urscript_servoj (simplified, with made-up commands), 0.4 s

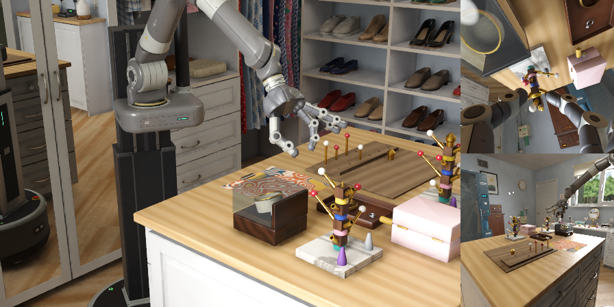R joints -19 28 6 96 -20 25 -60, 730 278 250, 55 20 -81, -2 97 22, 28, tips 0 -27 176, 30 125 156, 0 24 178, -30 125 157. Torso joints 850. Base. Camera 2210 -430 823, -89 30 -34, 33 94 -2
servoj([-0.3236, 0.4873, 0.1059, 1.6732, -0.3404, 0.4280, -1.0395])
rq_move(209)
set_thumb([0.000, -0.027, 0.176])
set_index([0.030, 0.125, 0.156])
set_middle([0.000, 0.024, 0.178])
set_ring([-0.030, 0.125, 0.157])
set_torso([0.850])
set_base([0.000, 0.000, 0.0000])

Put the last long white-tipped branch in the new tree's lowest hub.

servoj([-0.6838, 0.4008, -0.1228, 1.7739, -0.5291, 0.6508, -0.6303])
rq_move(208)
set_index([0.030, 0.125, 0.157])
set_ring([-0.030, 0.124, 0.157])
set_base([0.000, 0.000, -0.0001])
